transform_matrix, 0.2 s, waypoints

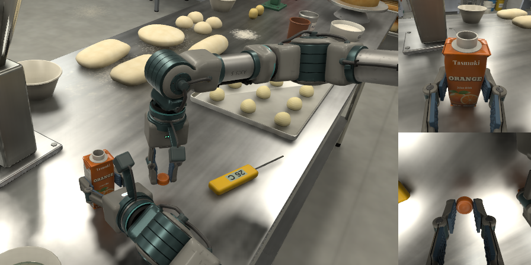R 523 -147 49, 0 0 -100, 78 62 0, 26. L 615 -70 55, 84 -50 -21, -51 -86 0, 46. Camera 292 390 558, 25 -79 -57, -92 -36 11
right matrix: -0.624 0.781 -0.001 0.523 0.781 0.624 0.001 -0.147 0.002 0.000 -1.000 0.049; gripper: 0.026
left matrix: 0.181 -0.513 0.839 0.615 -0.108 -0.858 -0.501 -0.070 0.978 0.000 -0.211 0.055; gripper: 0.046

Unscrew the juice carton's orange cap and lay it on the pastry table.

right matrix: -0.505 0.863 0.001 0.520 0.863 0.505 0.001 -0.150 0.001 0.001 -1.000 0.017; gripper: 0.015
left matrix: 0.178 -0.512 0.841 0.615 -0.110 -0.859 -0.500 -0.070 0.978 -0.004 -0.209 0.055; gripper: 0.038
